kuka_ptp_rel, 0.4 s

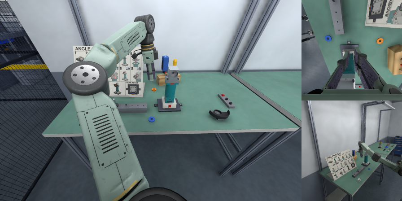R joints -47 118 87 63 59 103 -118, 800 92 193, -1 -13 -99, 99 12 -2, 13. Torso joints 621. Base. Head 9 39. Camera 241 13 481, 77 12 -63, 15 -99 0

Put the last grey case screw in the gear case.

PTP_REL {A1 -15.64, A2 -3.67, A3 -0.95, A4 15.34, A5 2.51, A6 -7.39, A7 2.66}
